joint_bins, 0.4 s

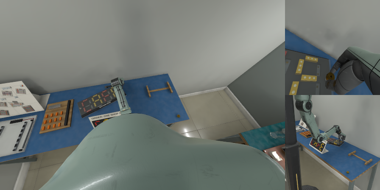R joints -6 19 84 -11 -68 18, 712 53 54, 0 0 -100, 98 -18 0, 10, tips 20 37 149, 21 78 149, 8 54 76, -14 52 68. Torso joints 698. Base. Camera 95 -18 863, 50 -14 -86, -26 -96 0

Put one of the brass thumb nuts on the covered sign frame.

128 128 128 128 128 128 31 118 120 130 136 135 130 128 129 131 128 127 130 128 128 128 128
